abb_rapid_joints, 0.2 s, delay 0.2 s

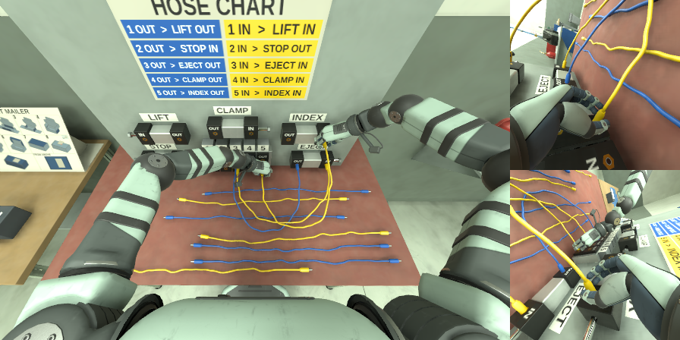R joints 110 48 58 76 37 -38 -141, 595 -256 1052, 35 -1 -94, 0 100 -1, 19, tips 12 23 105, 20 55 105, 5 55 105, -8 33 55. L joints 83 8 57 60 14 -13 -121, 593 -31 864, 35 0 -94, 0 100 0, 20, tips 13 -23 104, 20 -55 105, 5 -56 105, -8 -34 55. Torso joints 822. Base. Head 0 54. Camera 129 -2 1545, 58 0 -81, 0 -100 0
T_ROB_R: MoveAbsJ [110.4,47.5,58.0,75.8,36.6,-37.6,-140.7], vmax, fine, tool0;
T_ROB_R: g_MoveTo 19.5;
T_ROB_R: Set_thumb [12.5,23.0,104.6];
T_ROB_R: Set_index [20.4,55.4,105.2];
T_ROB_R: Set_middle [4.9,54.8,105.0];
T_ROB_R: Set_ring [-8.1,33.5,55.2];
T_ROB_L: MoveAbsJ [83.0,8.3,56.9,60.1,13.7,-12.6,-121.2], vmax, fine, tool0;
T_ROB_L: g_MoveTo 20.0;
T_ROB_L: Set_thumb [13.1,-23.0,104.3];
T_ROB_L: Set_index [20.2,-55.3,105.4];
T_ROB_L: Set_middle [5.4,-55.7,104.7];
T_ROB_L: Set_ring [-8.3,-34.2,55.1];
Set_torso [822.3];
Set_base [0.0,0.0,0.0];
Set_head [0.1,54.3];

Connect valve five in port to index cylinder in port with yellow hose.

T_ROB_R: MoveAbsJ [110.1,47.8,58.1,75.7,35.9,-38.0,-141.1], vmax, fine, tool0;
T_ROB_R: g_MoveTo 7.4;
T_ROB_R: Set_thumb [12.5,28.0,104.6];
T_ROB_R: Set_index [19.7,47.9,105.3];
T_ROB_R: Set_middle [4.9,48.5,105.0];
T_ROB_R: Set_ring [-8.1,33.5,55.5];
T_ROB_L: MoveAbsJ [82.9,8.1,56.7,59.8,13.5,-12.4,-121.4], vmax, fine, tool0;
T_ROB_L: g_MoveTo 7.5;
T_ROB_L: Set_thumb [12.4,-29.1,104.3];
T_ROB_L: Set_index [20.3,-46.5,105.5];
T_ROB_L: Set_middle [5.4,-49.9,104.8];
T_ROB_L: Set_ring [-8.3,-34.4,54.6];
Set_base [0.2,0.0,0.0];
